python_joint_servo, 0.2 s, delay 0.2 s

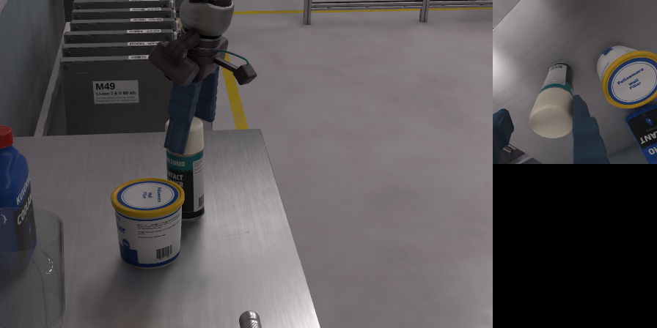R joints -41 23 10 13 -12 16 13, 672 333 151, 23 6 -97, -30 95 -1, 99. Torso joints 412. Camera -192 1237 744, 55 -70 -45, -78 -63 1
arm.servo_j([-0.724, 0.393, 0.168, 0.218, -0.216, 0.278, 0.219])
arm.gripper.move(0.099)
torso.move(0.412)

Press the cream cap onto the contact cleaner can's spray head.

arm.servo_j([-0.725, 0.384, 0.161, 0.222, -0.224, 0.284, 0.238])
arm.gripper.move(0.116)
